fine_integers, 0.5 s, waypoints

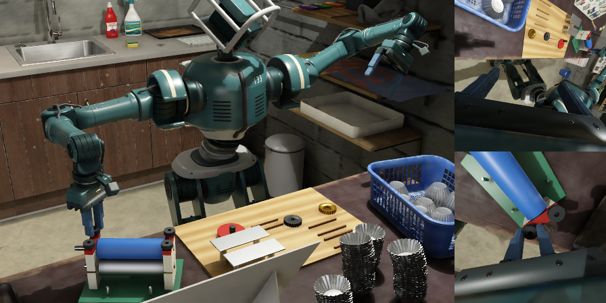R 395 -526 149, 0 0 -100, 62 -78 0, 25. L 264 420 346, 10 -61 -79, -2 -79 61, 110. Base. Camera 1522 -715 851, -82 39 -42, 43 90 0
39527,-52612,14894,29638,10319,40,2515,26403,41963,34579,24799,150,1319,11000,0,0,0

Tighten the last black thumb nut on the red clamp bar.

39511,-52611,14898,30620,-7150,148,14,26391,41975,34564,24798,150,1320,11000,6,5,3
